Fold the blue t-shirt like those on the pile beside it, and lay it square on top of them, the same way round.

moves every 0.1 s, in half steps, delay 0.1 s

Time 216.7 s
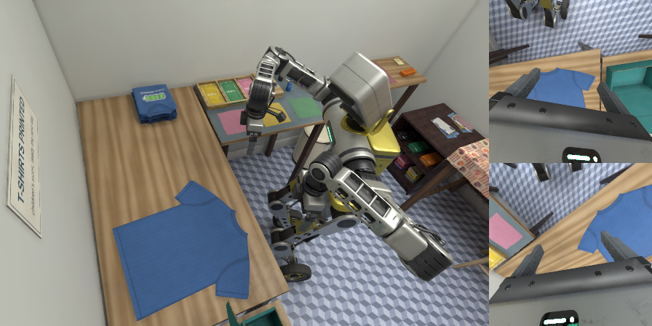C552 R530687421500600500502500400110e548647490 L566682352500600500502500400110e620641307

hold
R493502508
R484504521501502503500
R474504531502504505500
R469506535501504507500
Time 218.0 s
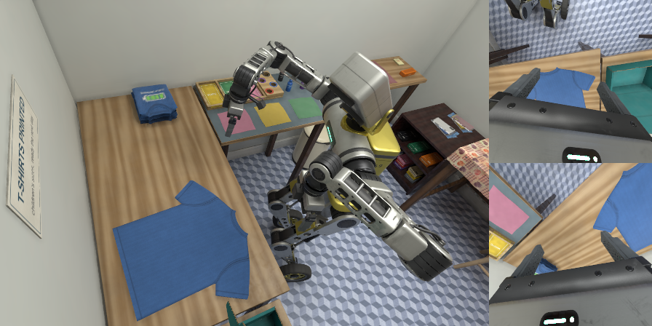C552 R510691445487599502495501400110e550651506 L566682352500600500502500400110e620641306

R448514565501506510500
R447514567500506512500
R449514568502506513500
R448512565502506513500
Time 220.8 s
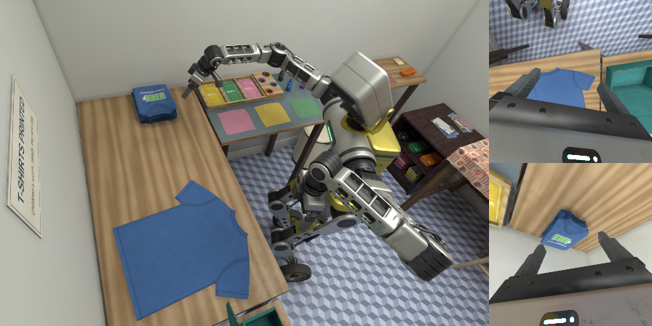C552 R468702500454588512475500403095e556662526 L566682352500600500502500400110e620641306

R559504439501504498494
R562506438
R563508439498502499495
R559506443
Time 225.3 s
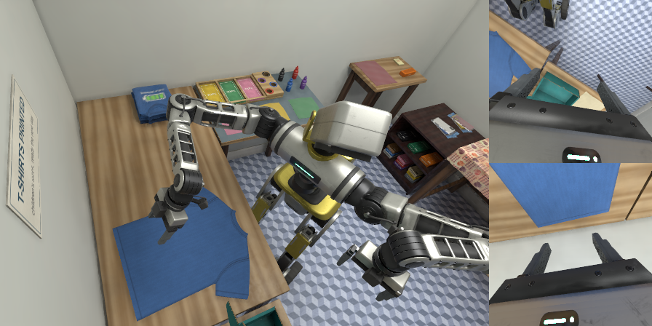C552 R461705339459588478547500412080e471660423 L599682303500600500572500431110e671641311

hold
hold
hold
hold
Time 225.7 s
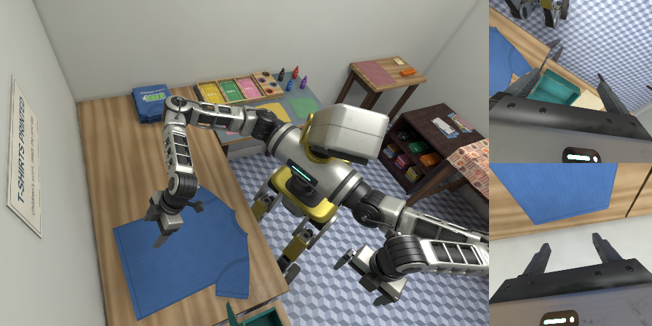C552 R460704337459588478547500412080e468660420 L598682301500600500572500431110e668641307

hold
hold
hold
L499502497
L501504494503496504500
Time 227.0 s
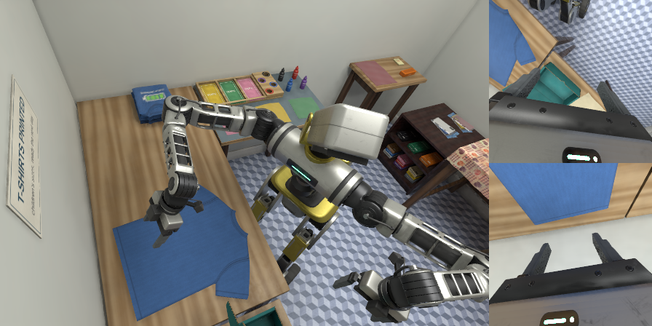C552 R459704337459588478547500412080e468660420 L598690292483598511580520443110e673659303

L466554479517494511500e479586472
L456560485517496510500
L442560493516500509500e450584466
L427558503515506506500e435578464
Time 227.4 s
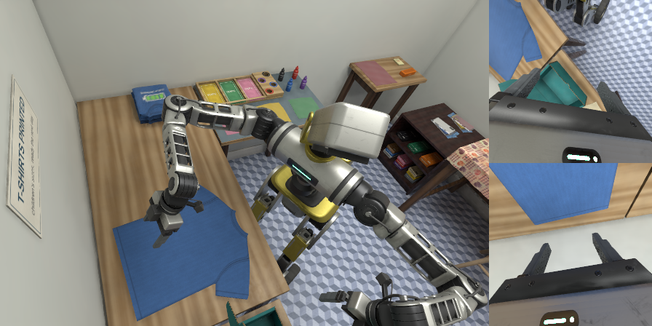C552 R459704337459588478547500412080e468659420 L591701288475594521580532449110e668677297

L417556513512510502500e422570464
L409554523509514500500e412556465
L405548532504518497500e403546469
L401540539497520496500e395532474
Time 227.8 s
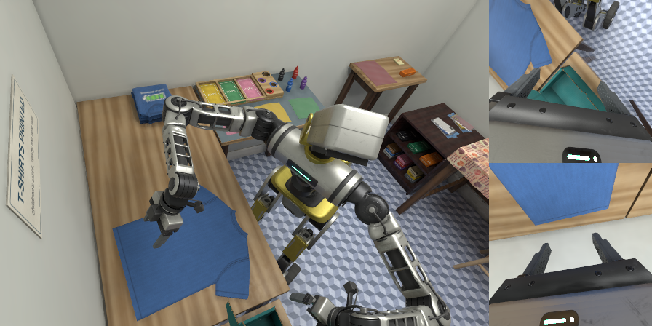C552 R459705337459588478547501412080e468660420 L571715291476591533575539446110e651693289

L404534545492522493500e394518478
L409528548488522493500e393508482
L416522549485524494500e395498487
L425516548482522492500e400488495
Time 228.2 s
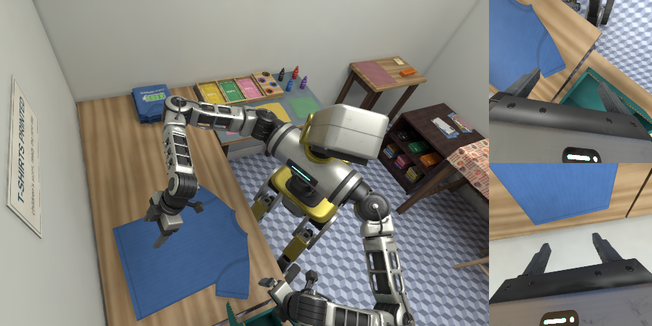C552 R459705337459588478547501412080e468660420 L550721301486594530566532432110e628697284

L434514545479520493500e406480500
L441510540476520494500e416476506
L451508535478518495500e426474509
L459506528480516496500e438474509
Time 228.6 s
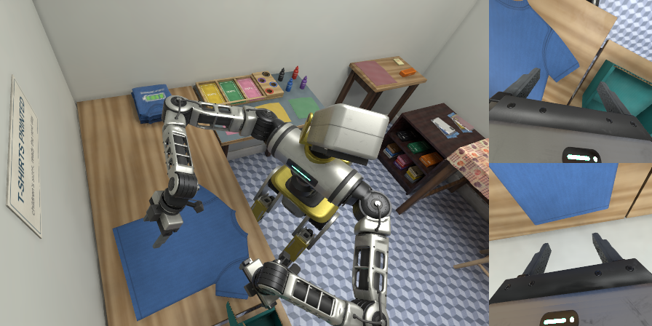C552 R459704337459588478547501412080e468660420 L538724309495598518557517420110e607694283

L468506521481512497500e449478509
L475502516483510497500e458480509
L482500513487508499500e471484507
L489500508491504500500
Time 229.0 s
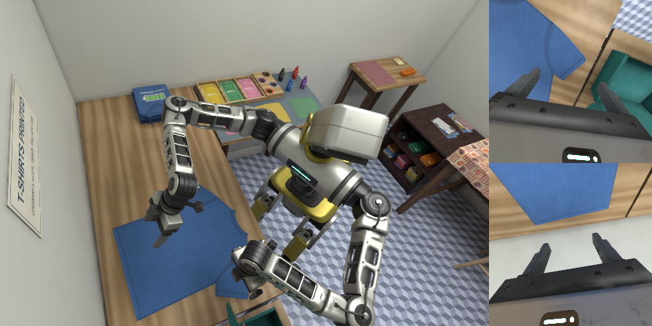C552 R459704337459588478547500412080e468660420 L530725314500600503548502412110e595688285

hold
hold
hold
hold
R499514486500500500503 L499508502500500500495
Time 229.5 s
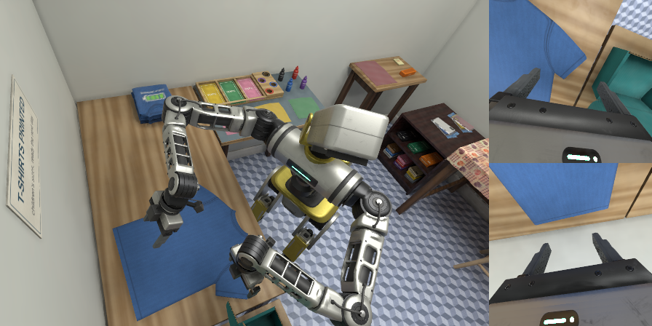C552 R459704337459588478547500412080e468660420 L529725315500600500547500412110e592687286

R500530470500500500494 L499516502500500500487e504496497
R500546459 L500522500
R498552453500500500494 L501524498500500500491
R498558451 L501528498
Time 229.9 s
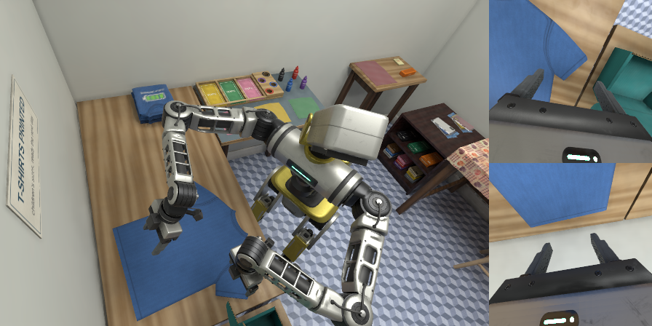C552 R459710332459588478547500412074e468662414 L529728315500600500547500412097e593687286

R496562445499500502496 L500530500500500500489
R497566439 L498530499
R499568436500500500495 L497532501500500500491
R500568434 L498534499
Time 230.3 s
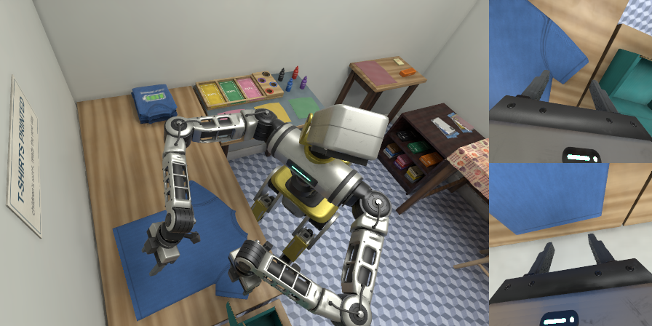C552 R459723320458588479547501412066e471669403 L529734315500600500547499412077e594690286

R499564436498500499497 L500532500500500500492
R500560443 L500530500
R498554451 L500526500500500500495
R498546458499498502500 L502522501
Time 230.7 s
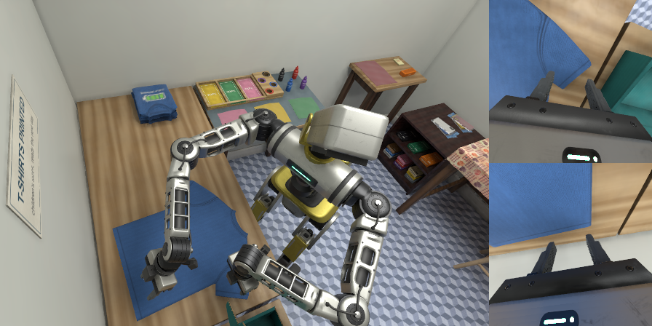C552 R459738306459589479547500411058e478677389 L528741315501600500547500412060e594693287

R499536465 L502516501
R499520481 L502510501
R498506495500500500503
hold
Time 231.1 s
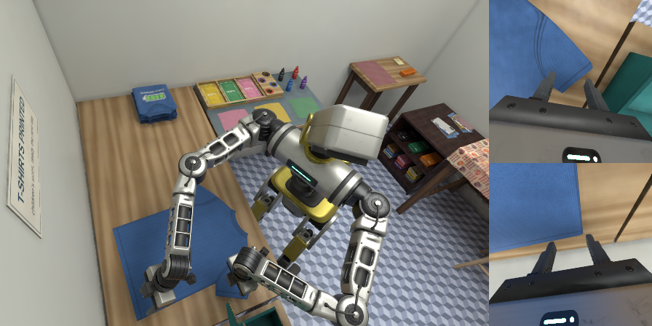C552 R459745299459588478547501412058e485682382 L529745315501600500547500412055e595695287

R500500500498500499494
hold
hold
hold
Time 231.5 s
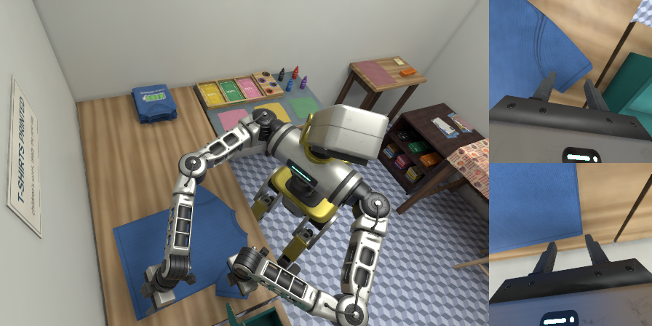C552 R458746299459589478547500412055e484682382 L529745315501600500547500412055e595695287

R500512500500500500485 L500512500500500500490
R498524499 L501526498
R497526496 L501530498
R497522496 L501528498
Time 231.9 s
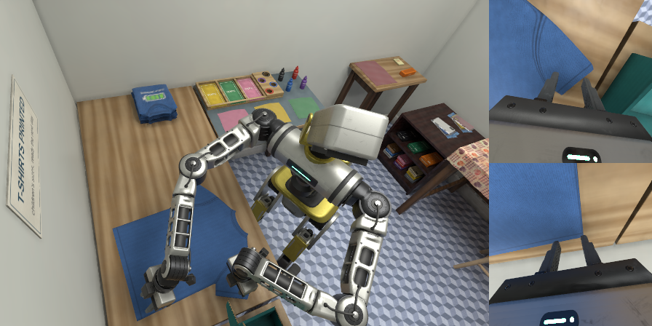C552 R458748299459589478547500412040e485684382 L529748315501600500547500412045e595696287

R499520497 L501526498
R499518497 L501522498
R499516497 L501518498
R499516497 L503516499
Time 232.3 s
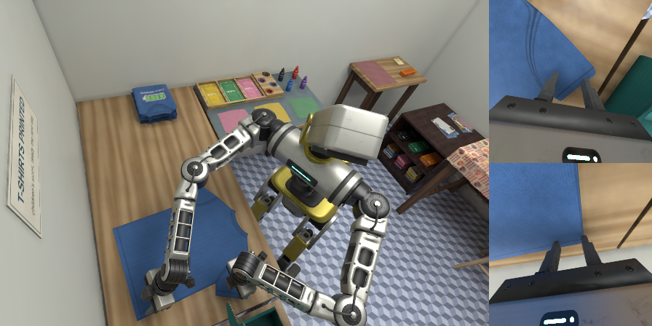C552 R458752298459589478547500412040e487686380 L529753315501600500547500412045e596698288

R499514497 L500516500
R501510498 L500514500
R498508499 L500510500
R498506499 L501508498
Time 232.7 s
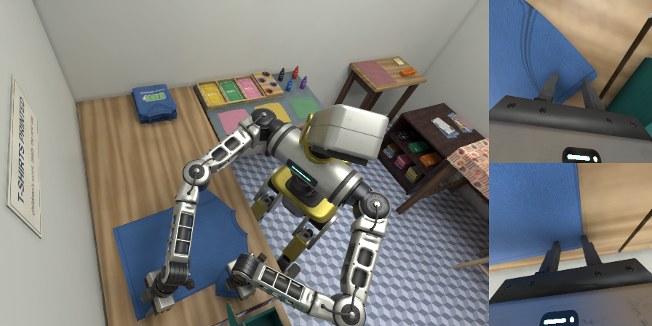C552 R458755298459589478547500412040e488688379 L529757315501600500547500412045e596700288

R500504500
R500504500 L501506498
L501506498500500500500
R500504500
hold
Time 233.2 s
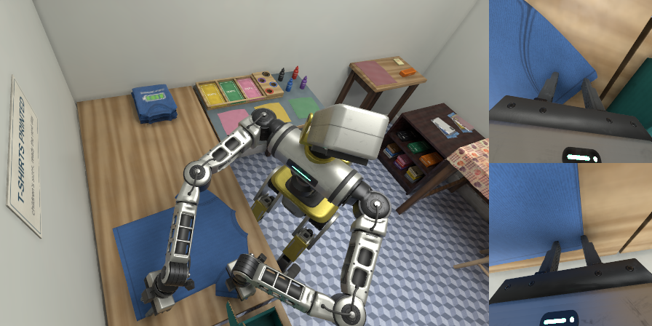C552 R458756298459588478547500412040e488688379 L529757315500600500547500412045e596700288

hold
R499504502500500500495 L497506501500500500494
R498504503500500500490 L496506503500500500490
R497504505 L497506505
R495504504500500500497 L497504505500500500494
R494504506 L497504505
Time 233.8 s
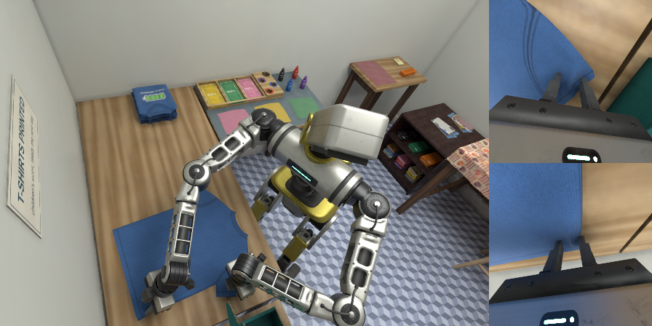C552 R458756298459588478547500412030e488688380 L529757315500600499547500412035e596700288

R496504507500500500495 L499506506501500498495
L498506508
R497504505501500498496 L498504508502500501495
R495504504 L496504507
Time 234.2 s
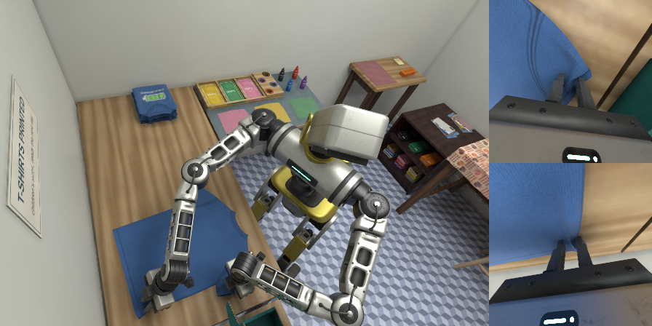C552 R457756299458588477548500412022e487688381 L528757316500600499547499412024e595700289

R495504504500502500496 L497506505500500500495
R494504506 L496504507
R496504507502500501496 L498504508501500498495
R497504505
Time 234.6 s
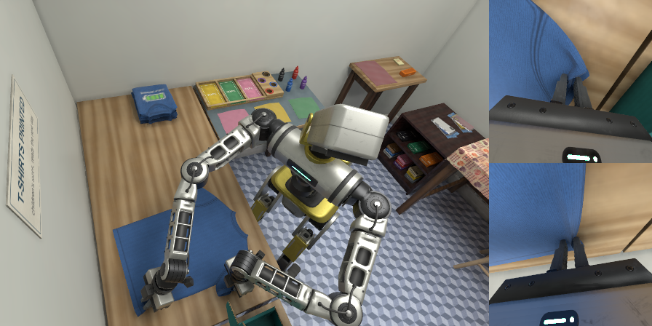C552 R457756300458588478547500412014e486688381 L528757317500600499548500412015e594700289

R497504505501500498497 L497504505500500500497
R496504507 L497506505
R497504505500500500503 L496506507501502498503
hold
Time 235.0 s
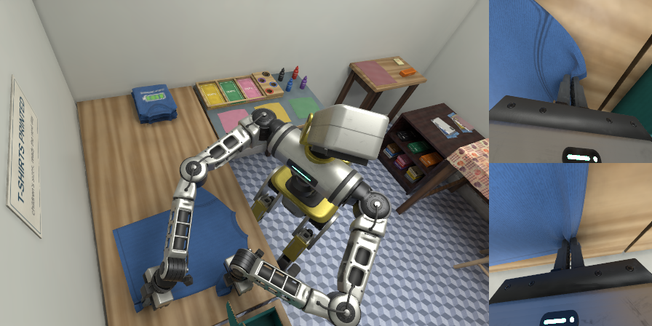C552 R456756301459588478547500412005e485688382 L527757318500600499548499412005e593700289

L500506504502500501500
L501506503502500501497
R499504502501500498495
hold
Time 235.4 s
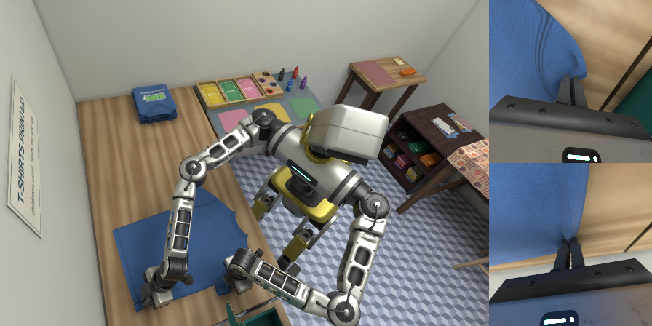C552 R456756301458588478547500412006e485688383 L527757319500600500547500412004e593700290

hold
hold
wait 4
R498502503498500499500 L500496504498500499500
R498498503497498498500 L498486508
